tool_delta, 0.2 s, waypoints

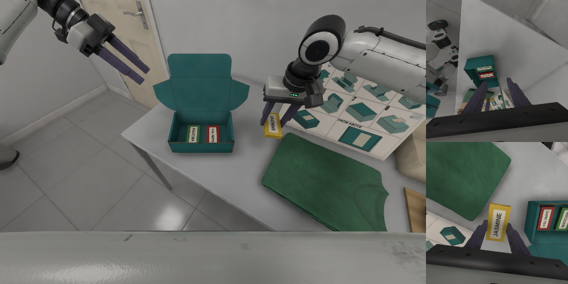R 205 359 342, 3 99 16, -99 0 16, 53. L -236 253 460, 61 79 -1, 1 0 100, 57. Base. Head 0 54. Camera 491, 0 81 58, 100 0 0

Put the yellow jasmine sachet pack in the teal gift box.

R495564503497499483490 L500500500500500500500 B500500500 E499500
